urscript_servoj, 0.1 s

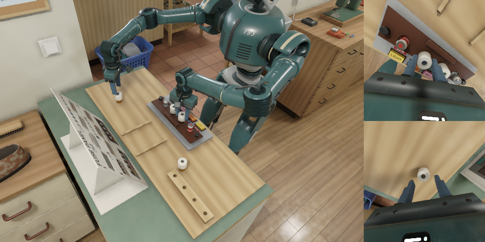R joints 80 39 -83 69 -97 88 -106, 572 -275 99, 0 0 -100, 69 72 0, 51. L joints 89 21 -102 102 -93 78 105, 408 31 83, 0 0 -100, 39 -92 0, 36. Torso joints 436. Base. Camera 910 639 873, -44 -53 -73, -80 59 5
servoj([1.4013, 0.6726, -1.4523, 1.1976, -1.6962, 1.5332, -1.8566]) # right
rq_move(138) # right
servoj([1.5554, 0.3594, -1.7763, 1.7819, -1.6305, 1.3646, 1.8323]) # left
rq_move(172) # left
set_torso([0.436])
set_base([0.000, 0.000, 0.0000])

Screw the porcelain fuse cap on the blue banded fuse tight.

servoj([1.5556, 0.3599, -1.7768, 1.7840, -1.6306, 1.3649, 1.8202]) # left
rq_move(182) # left
set_base([0.000, 0.000, 0.0003])
